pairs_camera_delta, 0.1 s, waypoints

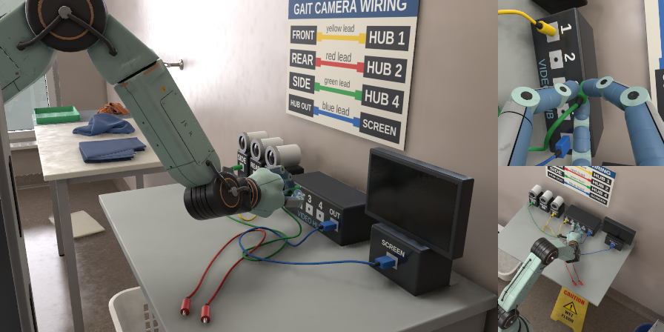R 88 52 979, 59 1 81, 66 -57 -48, 7, tips 0 -10 145, 10 4 145, -11 7 145. Base. Camera 427, 0 -96 -29

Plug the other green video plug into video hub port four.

position x=+4 y=+17 z=-10 rotation rx=+1.0 ry=+5.5 rz=+2.7 grip=+6 thumb thumb_x=+0 thumb_y=+19 thumb_z=-12 index index_x=-26 index_y=-13 index_z=-20 middle middle_x=+26 middle_y=-16 middle_z=-20 | base forward=+0 left=+1 turn_left=+0.0
